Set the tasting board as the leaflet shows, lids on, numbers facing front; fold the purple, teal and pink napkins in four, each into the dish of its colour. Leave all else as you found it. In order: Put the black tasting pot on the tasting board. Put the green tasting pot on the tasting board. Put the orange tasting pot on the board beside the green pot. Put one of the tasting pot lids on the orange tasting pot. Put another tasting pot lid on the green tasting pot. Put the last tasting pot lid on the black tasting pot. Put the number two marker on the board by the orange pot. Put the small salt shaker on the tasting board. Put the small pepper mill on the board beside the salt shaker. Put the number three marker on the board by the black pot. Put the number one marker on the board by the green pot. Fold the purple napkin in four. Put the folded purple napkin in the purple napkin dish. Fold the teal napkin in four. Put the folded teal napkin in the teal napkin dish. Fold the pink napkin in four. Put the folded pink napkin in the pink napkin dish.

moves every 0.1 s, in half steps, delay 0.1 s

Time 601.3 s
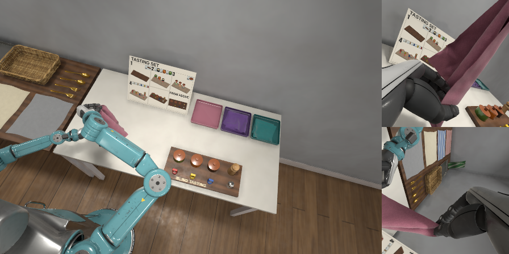C563 R415700365521561576403500526000t516539626i522548625m507546625e486687285 L410763359591524467466500406022t515472624i521435626m504435625e298745313

hold
hold
L503500502t500496500i500504500m500503500e499490509
L505500503t500494499i500505499m500501500e502490508
L504500505t500497500i500503500m500501501e505496503
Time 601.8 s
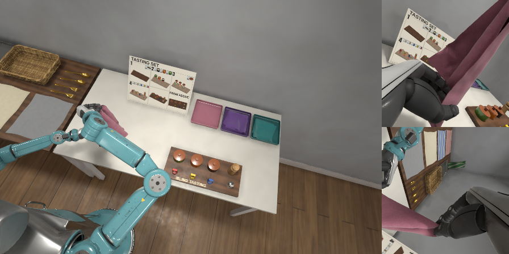C563 R415700365521561576403500526000t516539626i522548625m507546625e486687285 L410763360591524468467500406019t515470625i521436626m504436625e298745313

L504500505t500495500i500506500m500504500e506502501
L504500505m500505500e506502501
L503500506t500496500i500506500m500506500e506502501
L502498504t500495500i500507500m500505500e504500500
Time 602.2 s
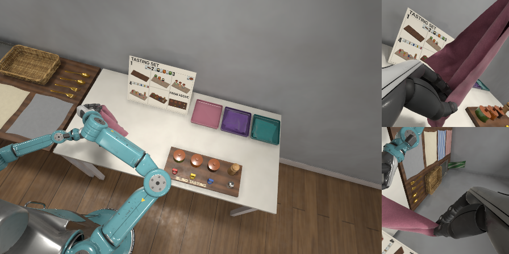C563 R415700365521561576403500526000t516539626i522548625m507546625e486687285 L411763361591524467466500406009t515465624i521442626m504440625e299745314

Li500506500m500505500
Lt500496500i500507499m500506500
Lt500495500i500507498m500505500
Lt500495500m500506500
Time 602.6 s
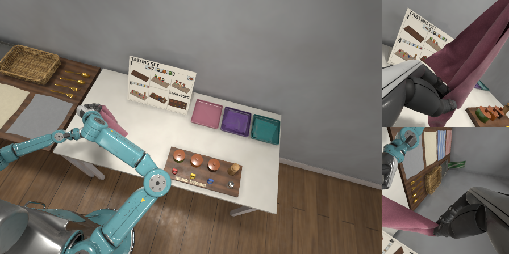C563 R415700365521561576403500526000t516539626i522548625m507546625e486686285 L411763361591524467466500406000t515462625i521448626m504446626e300745314

Lt500493499m500506499
Lt500492498i499506498m500502499
Lt502481493i498514495m500505497
Lt503471487i497520491m501507495
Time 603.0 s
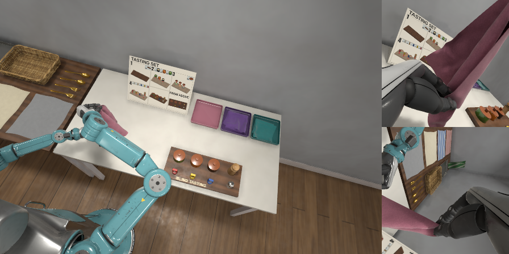C563 R415700365521561576403500526000t516539626i522548625m507546625e486686285 L411763361591524467466500406000t515461626i522449626m504450626e300745314

Lt503469485i497522489m501508495
Li497522490
hold
hold
hold
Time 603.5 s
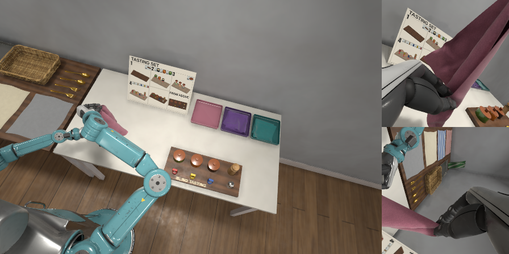C563 R415700365521561576403500526000t516539626i522548625m507546625e486686285 L411763361591524467466500406000t515461625i521449626m505454623e300744314

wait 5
Le504512493
Le506522485
Le511526481
Le512526479
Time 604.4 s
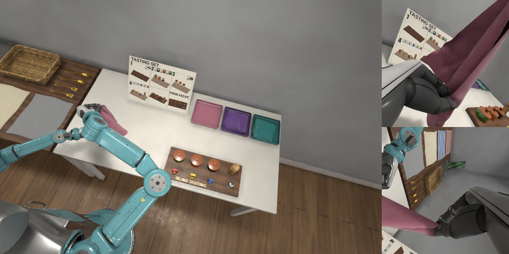C563 R415700365521561576403500526000t516539626i522548625m507546625e486687285 L411763361591524467466500406000t515461625i521449626m505454623e300747313

R501502498499502502500 L497500501501498503500
R503504499498506503500 L492500502502498504500
R506504497498512508500 L482496503503498506500e479488504
R508508495496516511500 L473496503506498510500
